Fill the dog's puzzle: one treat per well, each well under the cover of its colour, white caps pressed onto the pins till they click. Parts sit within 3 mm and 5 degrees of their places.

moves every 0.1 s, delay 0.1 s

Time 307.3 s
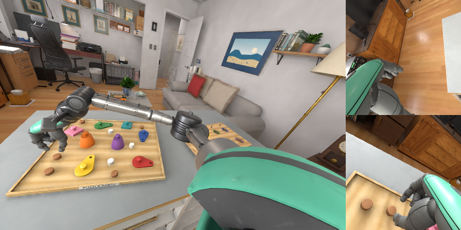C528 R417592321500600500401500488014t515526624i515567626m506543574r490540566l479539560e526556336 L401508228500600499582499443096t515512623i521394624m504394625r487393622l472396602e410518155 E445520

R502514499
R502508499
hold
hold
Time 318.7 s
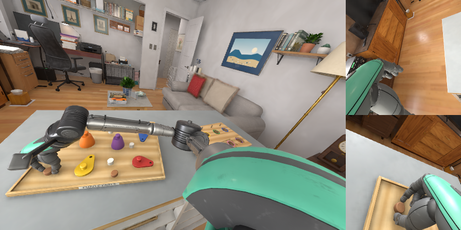C528 R423599307500600500400500504010t515529625i515566626m506543574r490540566l479539560e528564334 L401508228500600499582500443096t515512623i521394624m504394625r487393622l472396602e409518155 E445520

Rt500502499i500497499
Rt501506498i501493498m500500499r500500499l500500499
Rt501509497i501490497m500500497r500500497l500500497
hold
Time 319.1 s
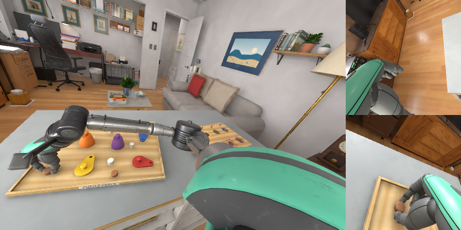C528 R423599307500600500400500504008t515531625i515564626m506544574r490540566l479539560e528564334 L401508228500600499582500443096t515512623i521394624m504394625r487393622l472396602e410518155 E445520

R501496499t501509498m500500497r500500497l501500497
R501487499m500500497r500500497l501501497
R508479505500501501500m500500497
R520477516m500500497r500500497l500500498
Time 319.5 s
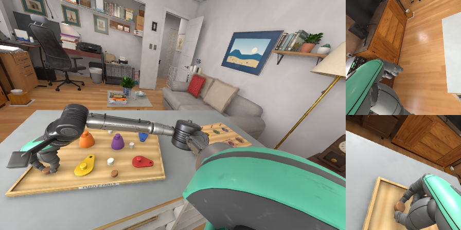C528 R423596306500600500400500504007t515531624i515563626m506544570r491540562l479539556e527563334 L401508228500600499582499443096t515512623i521394624m504394625r487393622l472396602e410518155 E445520

R532479526499501500500m500500497r499500497l500500498e530485508
R541484531499502500500e540483507
R546488532500503500500m500500497r500501498l500501498
R548492531500503500500
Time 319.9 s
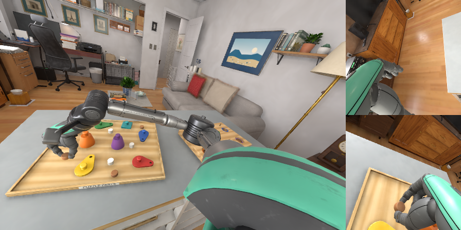C528 R434588316499600500400499506007t515531624i515563626m506544567r490540558l479540553e541557337 L402508228500600499582499443096t515512623i521394624m504394625r487393622l472396602e410518155 E445520

R549493530500503500500m500500497
R551495529500503499500m500501498r499501499l500501499
R551495527500503499500
R551496527500503500500
